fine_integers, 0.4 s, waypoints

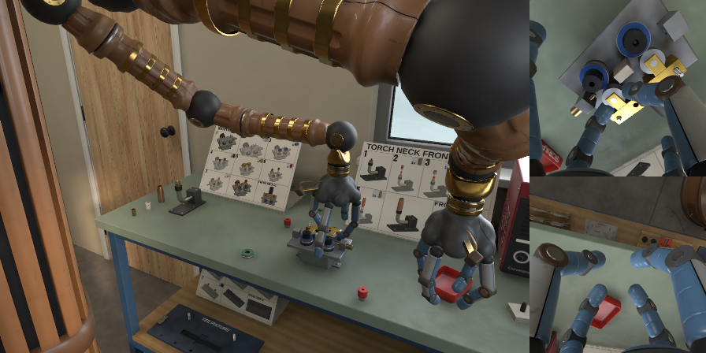R 566 -538 128, 0 0 -100, 15 99 0, 50, tips 0 -35 179, 35 0 179, 0 35 178, -35 0 179. L 617 -189 90, 0 2 -100, -40 92 2, 20, tips 0 20 178, 116 0 177, 1 -20 178, -116 0 177. Base. Camera -91 -793 606, 57 74 -35, 79 -61 -1
56563,-53826,12826,-2422,-31298,-36,5034,0,-3489,17886,3518,42,17910,5,3505,17849,-3495,1,17854,61659,-18902,8972,-6430,30731,326,2015,0,2019,17773,11563,0,17703,79,-1956,17790,-11562,1,17725,0,0,0

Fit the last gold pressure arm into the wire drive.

56560,-53827,12832,-2423,-31298,-34,5021,0,-3446,17903,3522,41,17875,5,3565,17873,-3526,1,17875,61642,-18840,7987,-6447,30724,342,509,0,-319,16293,11625,0,17623,-13,1381,15555,-11554,1,17732,10,-6,1
